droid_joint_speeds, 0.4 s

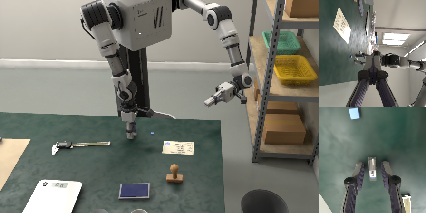R joints 122 27 111 -62 -16 -3, 469 -383 15, -1 0 -100, 64 -77 0, 32. L joints 96 -13 60 98 -80 -55, 644 -93 127, 0 -100 -9, 0 -9 100, 0. Torso joints 630. Camera 1472 -970 957, -66 49 -57, 62 78 -4

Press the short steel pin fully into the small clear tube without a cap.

[0.11, 0.03, 0.05, 0.04, -0.07, -0.05, 0.67, 0.00, 0.00, 0.00, 0.00, 0.00, 0.00, 1.00, 0.000]
